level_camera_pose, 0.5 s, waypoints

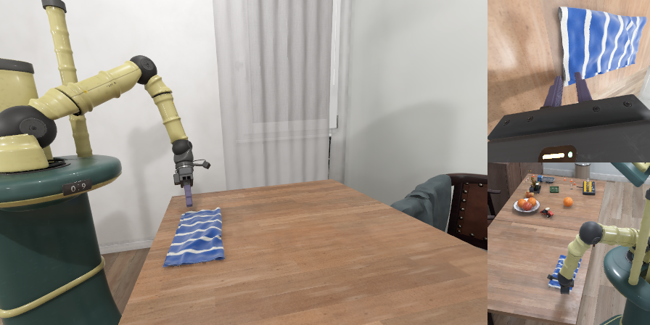R -217 300 755, 15 86 -49, 26 -51 -82, 24. Camera 339, -1 21 98, 100 5 0
R446575439515586451526449418024

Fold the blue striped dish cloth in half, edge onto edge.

R445576440518585451529447420021
